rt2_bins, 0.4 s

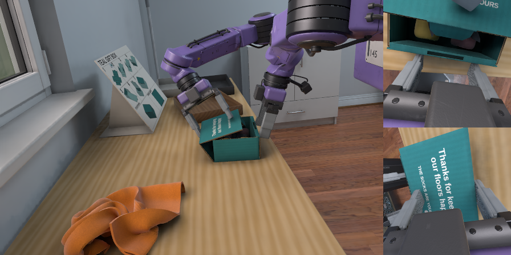R 526 -115 855, -44 36 -82, 87 -4 -49, 90. L 393 -107 835, 29 -2 -96, -4 -100 0, 80. Base. Camera 535 733 1172, 6 -93 -35, -99 -3 -11

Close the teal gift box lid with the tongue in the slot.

0 115 127 131 127 117 128 11 128 128 128 128 128 128 38 128 128 128
